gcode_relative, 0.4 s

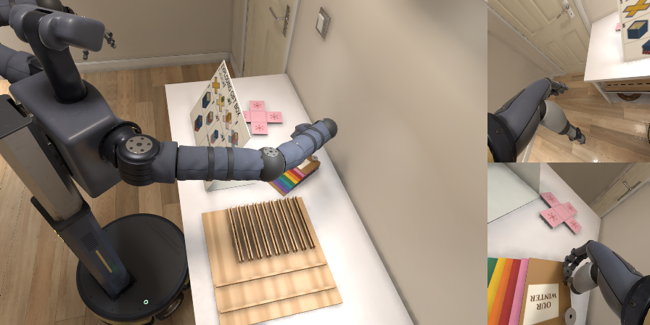R 659 -367 57, 1 0 -100, 53 85 0, 14, tips 10 31 123, 24 60 125, 3 61 125, -10 43 56, -22 42 51. L 317 374 283, 0 0 -100, -100 0 0, 96, tips 15 12 123, 21 -106 124, 4 -106 125, -13 -107 122, -28 -104 102. Base. Camera -169 -729 1002, 50 38 -78, 66 -75 6

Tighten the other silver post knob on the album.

T1 G91 G1 X-0.4 Y1.6 Z-1.3 A0.1 B-0.2 C-11.3 S0.0
T1 M100 (thumb) 1.1 0.2 0.0
T2 G91 G1 X-0.8 Y0.8 Z-0.1
